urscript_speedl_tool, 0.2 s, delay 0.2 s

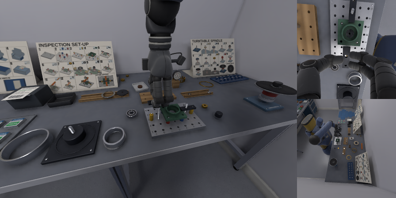R 30 215 303, 0 100 0, 23 0 -97, 12, tips 0 -19 159, 15 16 160, -15 16 161. Base. Head -3 34. Camera 315, 0 56 83, 100 0 0

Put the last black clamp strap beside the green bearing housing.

speedl(in_tool([-0.002, 0.007, 0.011, 0.00, 0.00, 0.00]), a=5)
rq_move(255)
set_thumb([0.000, 0.000, 0.000])
set_index([0.000, 0.000, 0.000])
set_middle([0.000, 0.000, 0.000])
set_base([0.000, 0.000, 0.00])
set_head([0.00, 0.00])
